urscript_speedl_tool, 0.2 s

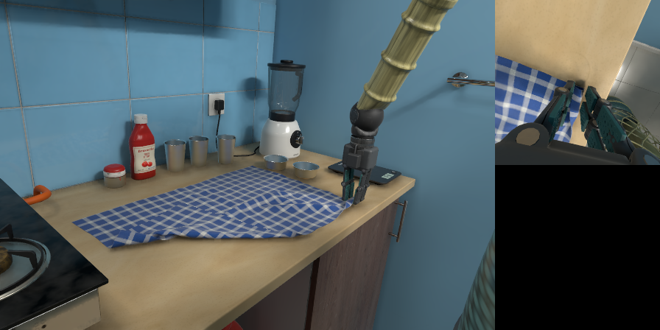R 326 383 922, 0 100 0, 75 0 -67, 22. Camera 1233, 2 32 95, 100 -5 0

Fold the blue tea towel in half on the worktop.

speedl(in_tool([0.002, 0.054, -0.005, 0.00, 0.00, 0.00]), a=5)
rq_move(205)
